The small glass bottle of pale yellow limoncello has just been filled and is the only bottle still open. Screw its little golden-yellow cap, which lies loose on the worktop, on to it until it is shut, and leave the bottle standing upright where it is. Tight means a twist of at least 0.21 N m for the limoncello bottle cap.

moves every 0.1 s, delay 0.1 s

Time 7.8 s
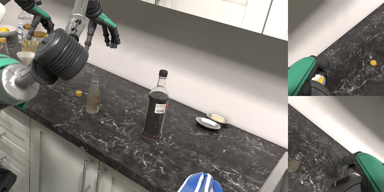C525 R470591535500600500560500580096t515488623i521606624m504606625r487607622l472604602e458567434 L403608599500600500439500421096t515512623i521394624m504394625r487393622l472396602e326611607

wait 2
Ri501500500r500489501l500498501
Ri502500500m501500500r500458494l502476507
Ri502500500m502500500r502437467l506446496
Rr503451448l507440468
Rr502479458l505463455
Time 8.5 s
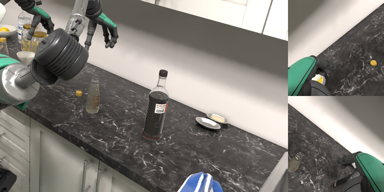C525 R470591535500600500560500580096t515488623i523605624m505606625r489549601l476561605e458567434 L403608599500600500439500421096t515512623i521394624m504394625r487393622l472396602e326611607

Rl501490466
hold
Ri500498501r500501495l500501494
R501502497502500502500t500506501i500491501m500494500
R502505493505500504500t500511501i500486501m500488500
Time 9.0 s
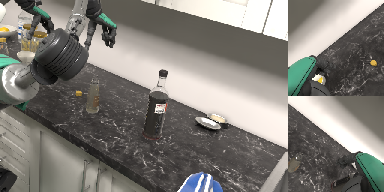C525 R470591535499600501560500580096t515488623i523604625m506606625r490540568l478539561e458567434 L403608599500600500439500421096t515512623i521394624m504394625r487393622l472396602e326611607

R504511485510500508500t500512501i501488500m500488500
R507517476515500512500t500513500i501490500m500488500 L500499499
R507518475516500513500t500512500i500496500m500488500
R504516481513499511500t500506500i500496500m500495500
R502514487510498509500t500504500i500496500m501495500
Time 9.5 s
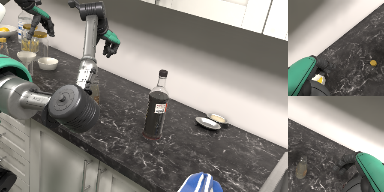C525 R472597526481595523561493579064t515507624i524587626m506586625r490540566l478539560e469597425 L403607599500600500439500421096t515512623i521394624m504394625r487393622l472396602e326611607

R503514487510499510500t500508500i500496500r500500499l501500499e511582528
R505516482512500511500t500502500i500498500m500498500r500499500l501500500e497579526
R505517483511500510500e489563520
R501512496505500506500e492529508
R495507516500501502500e500496498
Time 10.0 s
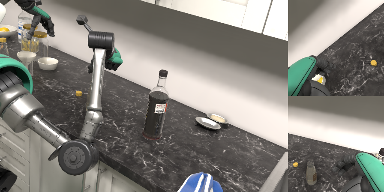C525 R473605520464583542562487578057t515511624i524583626m506583625r490540566l479539560e472641438 L403608599500600500439500421096t515512623i521394624m504394625r487393622l472396602e326611607

R489508536497501499500r500501500e507475493
R486511544496502498500e511468496
R488509538497502499500e510468498
R492506529499501499500e506467495
R494505524499501499500e505468497
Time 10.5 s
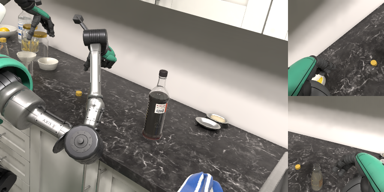C525 R468610537466586538563491577058t515510624i524583626m506583625r490540566l479539560e475630437 L403608600500600500439500421096t515512623i521394624m504394625r487393622l472396602e326611607

R493506525499502500500e509485514
R491508533499502500500e514507540
R488510542498502499500
R486511547497502499500
R485512550497502499500
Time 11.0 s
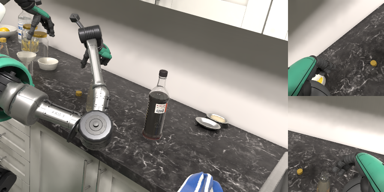C525 R462614555468588536565493576058t515510624i524583626m506583625r490540566l479539560e481626450 L403608599500600500439500420096t515512623i521394624m504394625r487393622l472396602e326610607

R484512551497503498500
R484513550497503498500
R485514549497502498500
R486517549497502499500
R486523547497503499500
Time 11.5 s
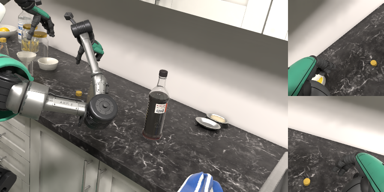C525 R454622581471591530567496574058t515510624i524583626m506583625r490540566l479539560e481628482 L403608599500600500439500421096t515512623i521394624m504394625r487393622l472396602e326611607

R487530543497503498500
R490536537497503498500
R492542532497503499500e486515522
R494547525498502500500e487519514
R495550519498501500500e490520507
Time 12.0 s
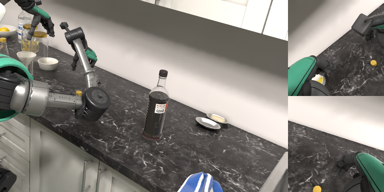C525 R447640602475593525570500571058t515510624i524583626m506583625r490540566l479539560e473631500 L403608599500600500439500421096t515512623i521394624m504394625r487393622l472396602e326611607

R497547515
R498543512500501500500
R499531508
R499521504
R499510502
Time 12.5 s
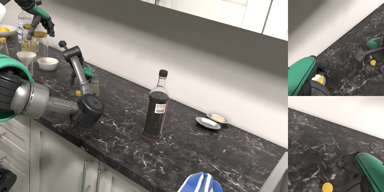C525 R445661609475594524571500571058t515510624i524583626m506583625r490540566l479539560e469639503 L403608599500600500439500421096t515512623i521394624m504394625r487393622l472396602e326611607

hold
hold
hold
R501504501t500504500i500496500m500495500
R502508502t500505500i500495500
R503513504t500503500i500499500m500499500
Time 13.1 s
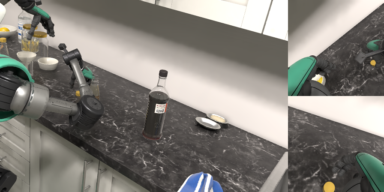C525 R445664610475594524571500571054t515512624i524581626m506581625r490540566l479539560e468641503 L403608599500600500439500421096t515512623i521394624m504394625r487393622l472396602e326611607

R504516505t501513499i499494500m500495499r500500498l500501498
R503518504t500502500i500498500m500498500r500500499l500501500
R502518503t500508499i500494499m500494499r500500498l500500499
R501514502t499495500i500502499m500501500r500500501l500500501
R501508500i500502500m500502500
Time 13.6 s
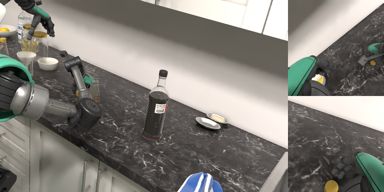C525 R447673612475594524571501571039t515521624i524575625m506575625r490540565l479539559e467643502 L403608599500600500439500421096t515512623i521394624m504394625r487393622l472396602e326611607

R500503500l500500501
hold
Rm500502501
hold
Rt500503500i500497500m500499501
R499501500t500509500i500492500m500493501
R498501500t500512500i500488500m500489500
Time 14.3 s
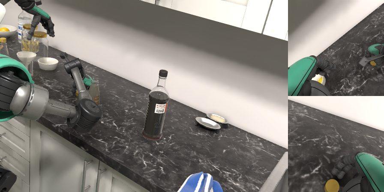C525 R447674612476594525571500571044t515517624i524576625m506576625r490540566l478539560e467644502 L403608599500600500439500421096t515512623i521394624m504394625r487393622l472396602e326611607

Rt500511500i500488500m500488500
Rt500510500i500489500m500488500
Rt500502500i500499500m500495500
Rt501503499i499498499m500500499
Rt502510497i499495498m500498498r500500498l501500498
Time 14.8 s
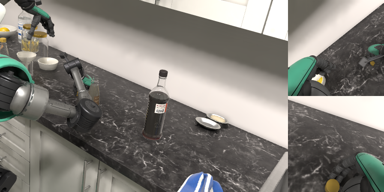C525 R446674612476594525571500571024t514526625i524565626m507565626r490540566l478539560e467644502 L403608599500600500439500421096t515512623i521394624m504394625r487393622l472396602e326611607

Rt502517495i499491497m499494497r500500497
R500499499r500500497l501500497
R500493499t501516495i499490497m499492497r500500497 L502502498499499498500
R501484499500499500500m500492498r500500497l501500498 L506504495499497495500e495499500
R503468496500496501500t501511497i499493498m500495499r500500497l500500498e505490500 L510508491498495491500e491499500
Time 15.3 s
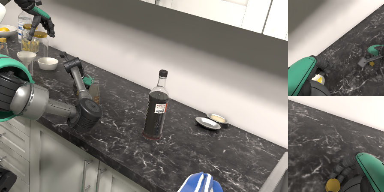C525 R446673612475594524571500571021t515529624i524564625m506564624r490540562l479539556e467644502 L404608599503600499440501420096t515512623i521394624m504394625r487393622l472396602e326611607

R505454491499491502500r500500497l500500498e509485498 L514512487496493487500e490501500
R508450486497487504500l500500498e512481496 L516516486495491485500e491504500
R511450484497485505500t501513497i498492498m500494498r500501497l500501498e512478494 L517515487496491485500e495507500
R513452482497483505500t501515496i498491498m500493498l500501498e511479494 L517515487496491485500
R514453481497483505500t501516495i498490497m500493497l500501498e509480496 L517515486496491485500
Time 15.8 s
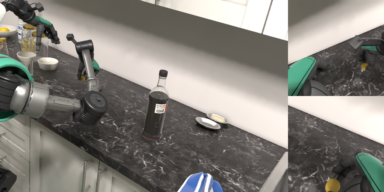C525 R450649605466593515555506583021t515528624i524564625m506564625r490541558l479540553e472635501 L413615592527596496454509412096t515512623i521394624m504394625r487393622l472396602e322612607

R514454479497483505500r499501499 L516515486495492485500
R515455477497483505500l500501499 L516515486495492485500
R518460473497483505500r500501499 L516515486496491485500
R520468468497484504500 L517516486496491485500
R522481464497487503500 L518516485496491484500
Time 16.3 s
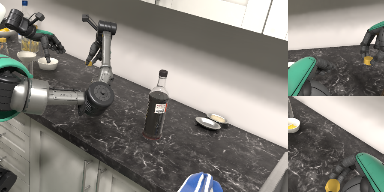C525 R458626592456590498525515596021t515528624i524564625m506564625r490542556l478541551e476625498 L423623585554584495472512405096t515512623i521394624m504394625r487393622l472396602e325621607

R521494464498491503500 L517516485496492485500
R518505470498495502500 L517517486496492485500e513517495
R513510478 L517518486496491485500e515518493
R507510487t501514496i499492498m500495498r499501499 L517518487495491485500
R504507493t501512497i499494498 L517519489495491485500e516527488
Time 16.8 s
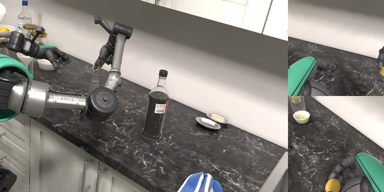C525 R468625576454588490514518597021t515528624i524564625m506564625r490542556l478541551e480625488 L434632578576565500491510401096t515512623i521394624m504394625r487393622l472396602e332631604

R502504497 L517520490496491485500e515529487
L517520491496491485500e515525487
L517521492496492485500
L518522494496492485500e511528482
L520525496498495491500e509529480
